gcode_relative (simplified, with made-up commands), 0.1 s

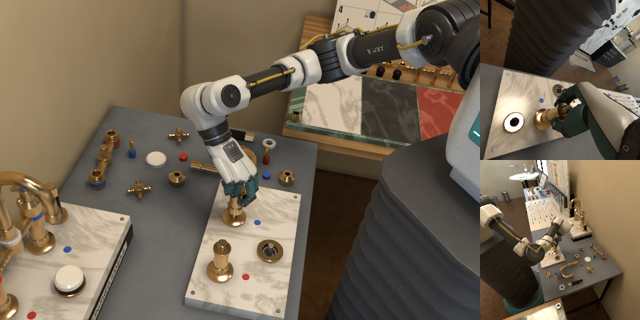R 289 -345 113, 2 2 -100, -33 94 1, 22, tips 16 28 124, 24 64 125, 6 65 125, -10 43 56, -22 42 51. Base. Camera 701 304 938, -39 -62 -69, -88 46 8

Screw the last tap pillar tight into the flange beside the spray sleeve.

G91 G1 X0.0 Y0.0 Z0.0 A0.0 B0.0 C0.0 S7.5
